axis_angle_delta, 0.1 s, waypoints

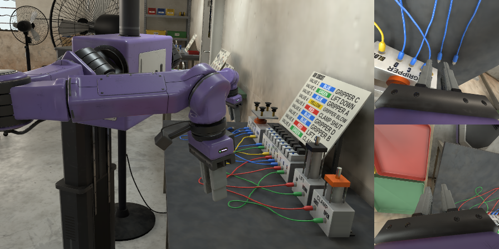R 426 -360 213, 14 14 -98, -70 72 0, 23. L 288 630 82, 19 20 -96, -72 69 0, 23. Base. Camera 554 -974 541, -29 91 -30, 95 32 5

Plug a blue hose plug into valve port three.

right position: 0.0 0.0 0.0; rotation: -0.10 0.06 -0.99 0.3
left position: -0.2 0.6 -0.1; rotation: 0.27 -0.06 0.96 0.5
base: 0.0 0.0 0.0
